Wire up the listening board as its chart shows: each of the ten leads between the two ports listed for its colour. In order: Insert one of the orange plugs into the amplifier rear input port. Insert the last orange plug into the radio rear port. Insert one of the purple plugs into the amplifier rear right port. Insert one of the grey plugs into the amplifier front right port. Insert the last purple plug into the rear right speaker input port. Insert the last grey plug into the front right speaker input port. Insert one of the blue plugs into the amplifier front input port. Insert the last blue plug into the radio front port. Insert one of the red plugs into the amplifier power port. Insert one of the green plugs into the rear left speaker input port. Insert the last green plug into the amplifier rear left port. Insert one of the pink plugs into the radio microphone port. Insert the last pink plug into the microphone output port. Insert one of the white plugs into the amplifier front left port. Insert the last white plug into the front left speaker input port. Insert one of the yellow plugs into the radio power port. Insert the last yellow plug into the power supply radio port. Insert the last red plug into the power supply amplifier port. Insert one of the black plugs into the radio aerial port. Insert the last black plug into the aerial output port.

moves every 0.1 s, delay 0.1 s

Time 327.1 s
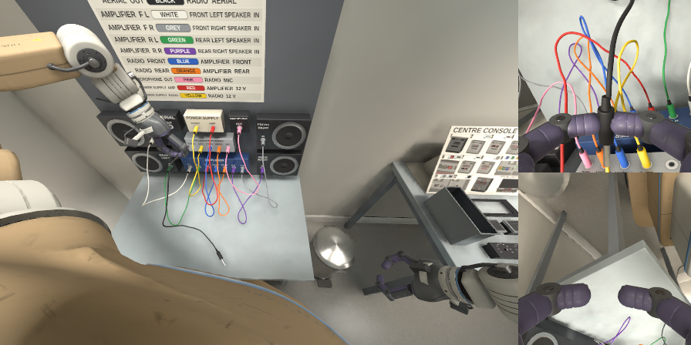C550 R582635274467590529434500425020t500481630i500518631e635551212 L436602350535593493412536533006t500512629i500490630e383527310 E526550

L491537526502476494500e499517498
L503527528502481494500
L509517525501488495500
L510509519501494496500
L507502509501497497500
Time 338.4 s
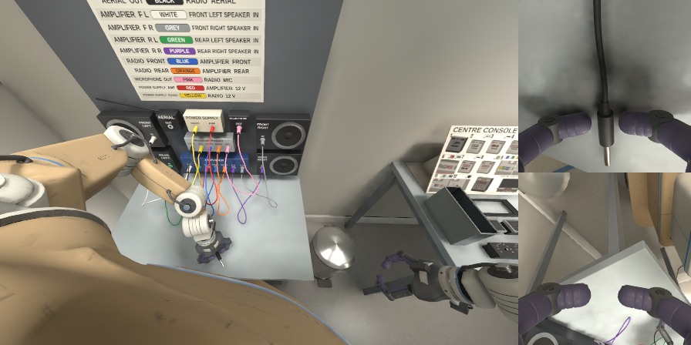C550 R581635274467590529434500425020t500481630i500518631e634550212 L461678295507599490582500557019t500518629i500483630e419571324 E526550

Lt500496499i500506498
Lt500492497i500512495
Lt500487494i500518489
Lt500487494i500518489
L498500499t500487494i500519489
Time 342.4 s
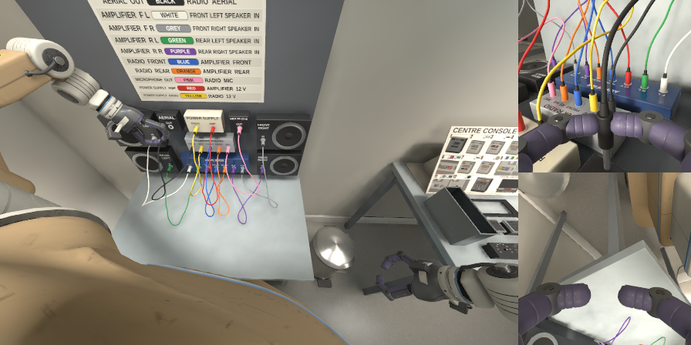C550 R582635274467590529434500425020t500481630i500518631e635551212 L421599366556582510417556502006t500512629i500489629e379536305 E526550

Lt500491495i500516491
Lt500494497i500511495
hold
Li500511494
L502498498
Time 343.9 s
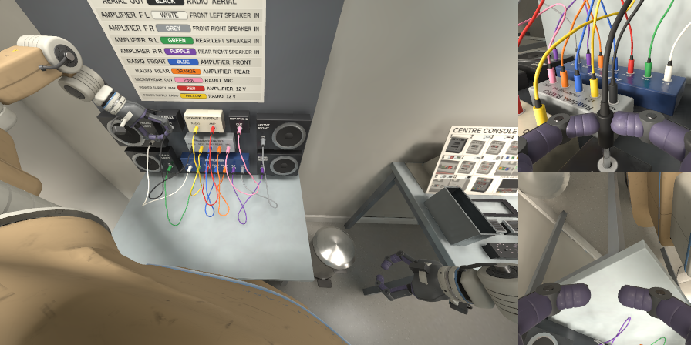C550 R582635274467590529434500425020t500481630i500518631e635551212 L421598371557582509418557502007t500512630i500489630e383535310 E526550

L501499511
L501498510t500495497i500509495
L501498507t500498499i500503499
Lt500501500i500499500
Lt500503500i500497500
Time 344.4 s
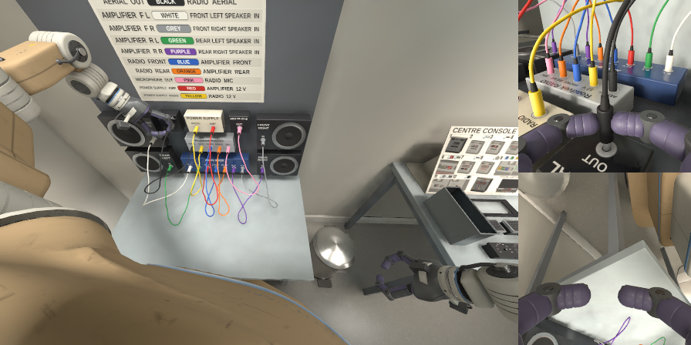C550 R582635274467590529434500425020t500481630i500518631e635551213 L421598377557582509418557502007t500513630i500489630e390534317 E526550

hold
hold
L501498496
L501500489i500499500e488498488
L501501483
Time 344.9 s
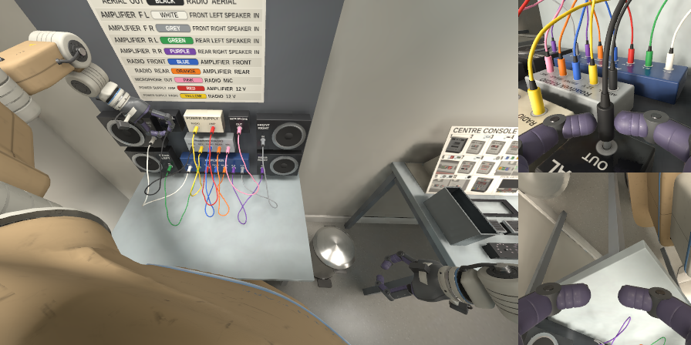C550 R582635273467590529434500425020t500481630i500518631e635551212 L421598376557582509418557502013t500516630i500486630e390534317 E526550

L501500487
hold
hold
hold
hold
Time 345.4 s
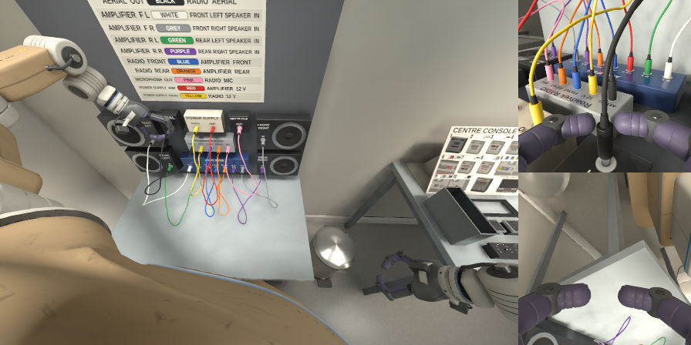C550 R582635274467590529434500425020t500481630i500518631e635551212 L422599373557582509418557502014t500516630i500486630e385534312 E526550

Lt500495500i500504500
hold
Lt500495500i500504500
L501498499t500499499i500504498
Lt500493494i500514491
Lt500487490i500521484
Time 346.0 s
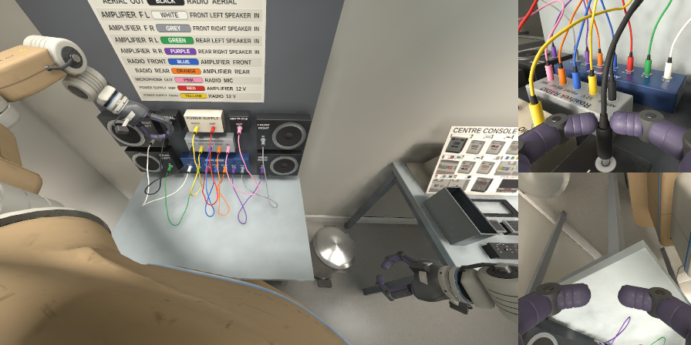C550 R582635274467590529434500425020t500481630i500518631e635551212 L421599373557582509418557502008t500512630i500488630e385534312 E526550

Lt500486490i500522484
L500498503t500486491i500521486
L500497509
L501497512i500520488
L501497515t500487492
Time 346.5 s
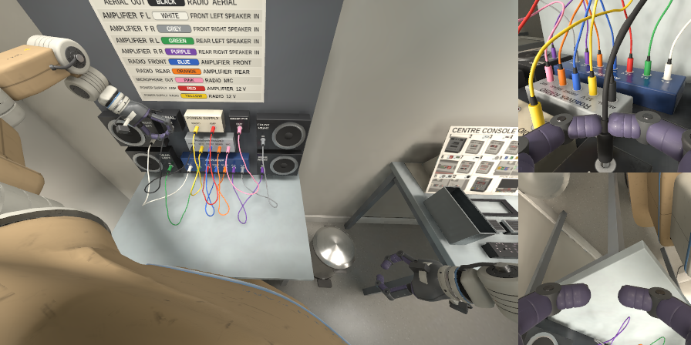C550 R582635274467590529434500425020t500481630i500518631e635551214 L421599374557582509418557501001t500509628i500491628e386534315 E526550

L500498512501500500500
L500498507t500486491i500521486
L500497505
hold
hold
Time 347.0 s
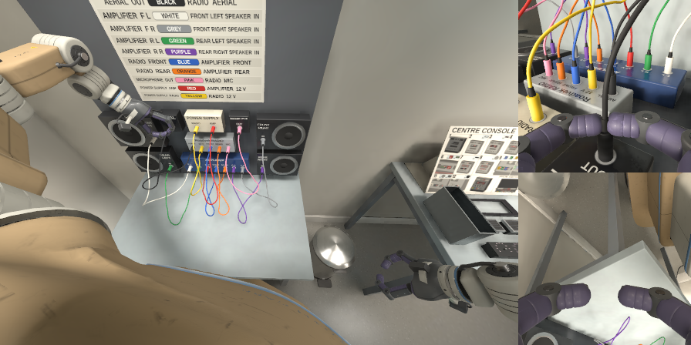C550 R582635274467590529434500425020t500481630i500518631e635551214 L422599376556582510418557501001t500509628i500492629e388533317 E526550

hold
hold
hold
L501498502t500486491i500521486
L500497498t500492495i500513492
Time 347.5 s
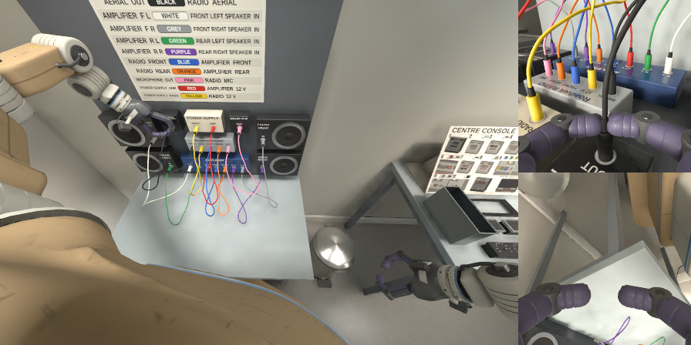C550 R582635274467590529434500425020t500481630i500518631e635551214 L422599376556582510417556501001t500509628i500492629e388533317 E526550

L497493489t500502500i500500499
L496487481500500501500t500507502i500493502
L507479478500500507500t500520501i500478502
L524474482501501513500t500524505i500467512
L537474485501501516500t500525513i500467516e508486507
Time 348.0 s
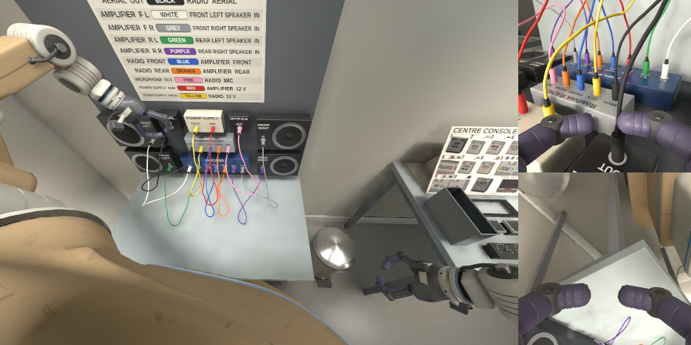C550 R582635273467590529434500425020t500481630i500518631e635551212 L423593369550586511414551502027t500523631i500479631e382533308 E526550

L543477486500500517500t500528514i500472512e515477514
L545484486500500515500t500523510i500480506e522472518
L545489485500501513500e529468520
L543493485500501511500e532469519
L539496486500500509500e534471517
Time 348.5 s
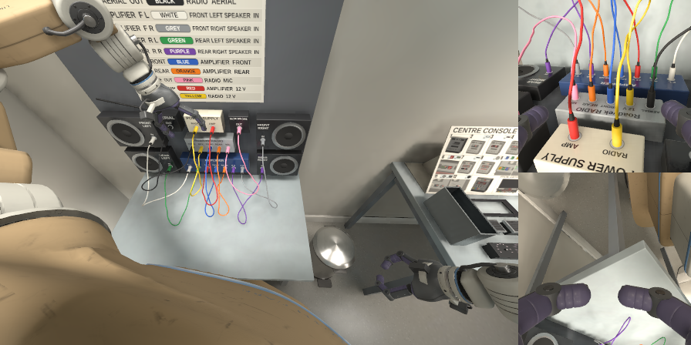C550 R582635274467590529434500425020t500481630i500518631e635551212 L446585362524596512403523503098t500558646i500443647e390521315 E526550

L529499489500500506500e528479512
L519499493500500503500e520488508
L508499496e511495504
hold
hold
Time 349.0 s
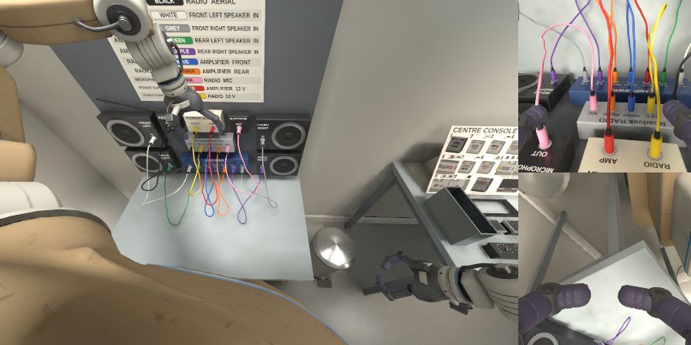C550 R581635273467590529434500425020t500481630i500518631e634551212 L457585358515598512401515503100t500558646i500442647e402511320 E526550

L500498499500500500500
hold
hold
hold
L499499498
L503499494499502500500
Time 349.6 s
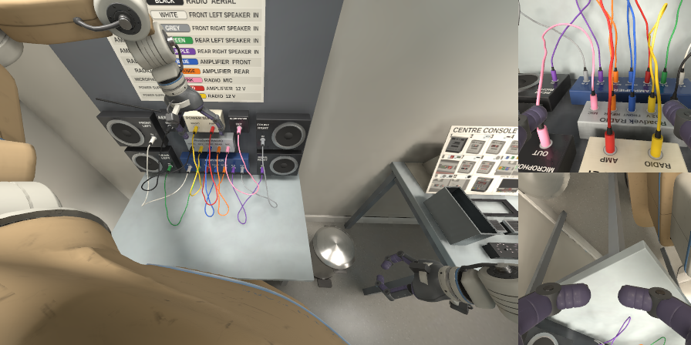C550 R582635274467590529434500425020t500481630i500518631e634551212 L457585358515598512401515503100t500558646i500442647e402511320 E526550

L510499486499504501500e509492502
L519500475498507503500e516487503
L528501464496510504500e525487507
L533503458495511505500e531488509
L534505458494512505500
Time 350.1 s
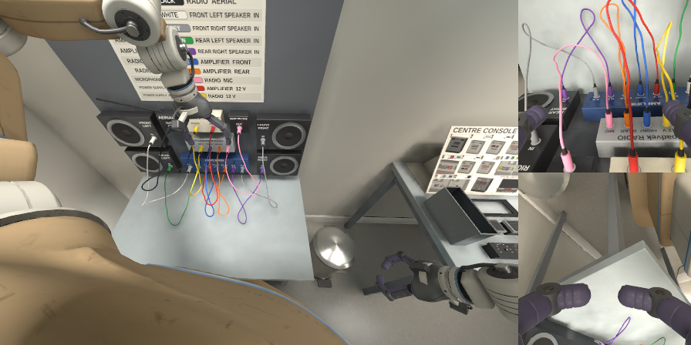C550 R582635273467590529434500425020t500481630i500518631e635551212 L465586348512599507401511513100t500558646i500442647e408507322 E526550

L532506460493511505500
L530506463494510504500
L525506470495509503500
L518504478496506502500
L510502487497503501500
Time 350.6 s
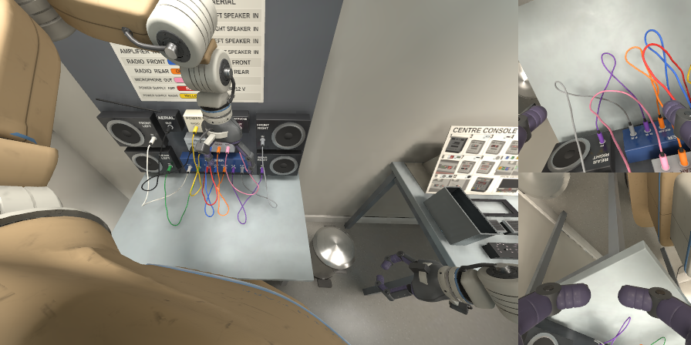C550 R581635274467590529434500425020t500481630i500518631e634551212 L482589327502600495405504532100t500558646i500442647e430503327 E526550

hold
L499499498
hold
hold
hold
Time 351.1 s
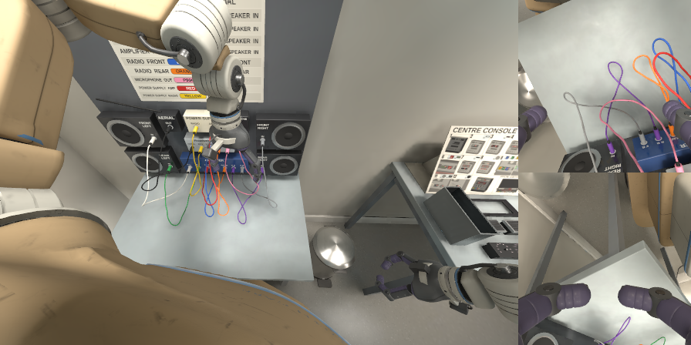C550 R581635273467590529434500425020t500481630i500518631e634551212 L484590325502600493406504533100t500558646i500442647e431503327 E526550

L499499500
L498499500
L497499500
hold
hold
hold
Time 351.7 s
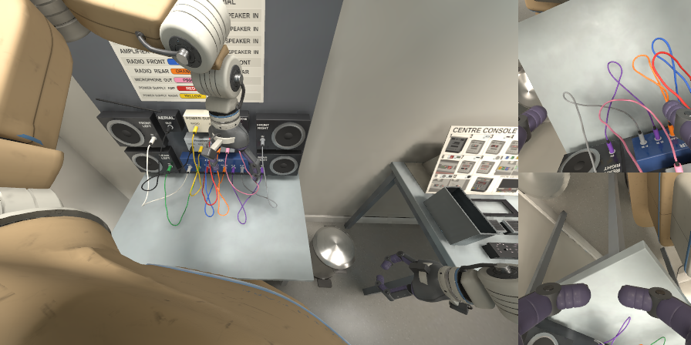C550 R581635273467590529434500425020t500481630i500518631e634551212 L484590325502600493406504533100t500558646i500442647e431503327 E526550

hold
hold
hold
hold
hold
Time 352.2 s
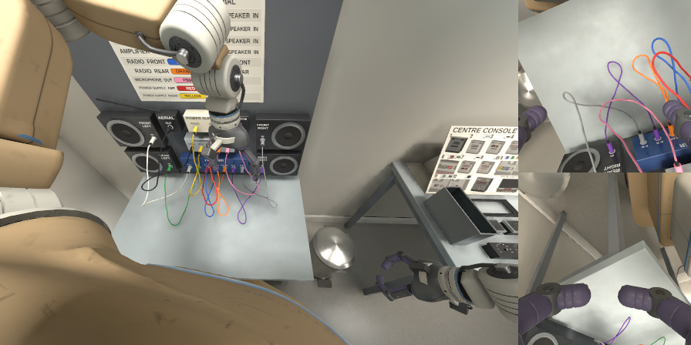C550 R581635273467590529434500425020t500481630i500518631e634551212 L484590325502600493406504533100t500558646i500442647e431503327 E526550

hold
hold
hold
hold
hold
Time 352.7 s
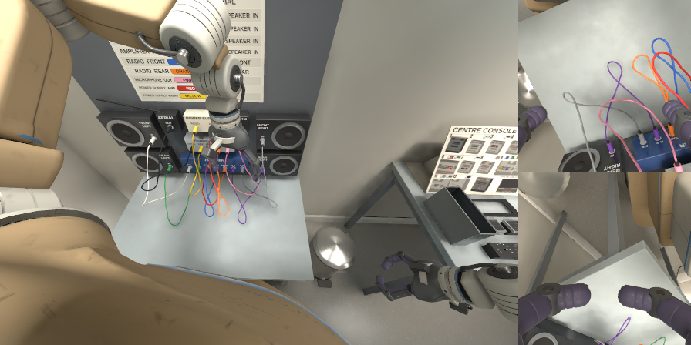C550 R581635273467590529434500425020t500481630i500518631e634551212 L484590325502600493406504533100t500558646i500442647e431503327 E526550

done
